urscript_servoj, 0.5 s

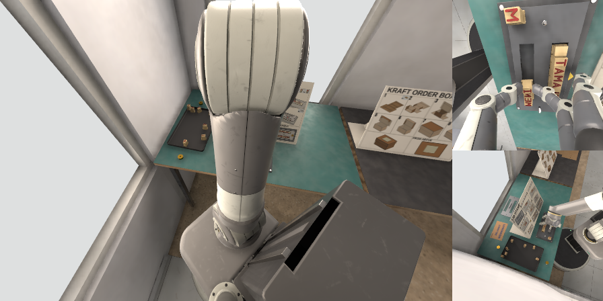R joints 7 3 -40 134 -25 60 2, 251 -256 58, -20 -1 -98, 51 -85 -10, 15, tips 0 -21 175, 30 100 175, 0 18 178, -30 98 175. Torso joints 619. Base. Head -42 54. Camera -6 108 679, 43 -40 -81, -68 -74 0
servoj([0.1177, 0.0570, -0.6905, 2.3464, -0.4333, 1.0407, 0.0394])
rq_move(230)
set_thumb([0.000, -0.021, 0.175])
set_index([0.030, 0.100, 0.175])
set_middle([0.000, 0.018, 0.178])
set_ring([-0.030, 0.098, 0.175])
set_torso([0.619])
set_base([0.000, 0.000, 0.0000])
set_head([-0.7411, 0.9439])

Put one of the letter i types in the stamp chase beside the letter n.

servoj([0.1105, 0.0560, -0.6906, 2.3709, -0.4471, 0.9903, 0.1116])
rq_move(255)
set_thumb([0.000, -0.012, 0.173])
set_index([0.030, 0.107, 0.170])
set_middle([0.000, 0.003, 0.172])
set_base([0.000, 0.000, 0.0004])
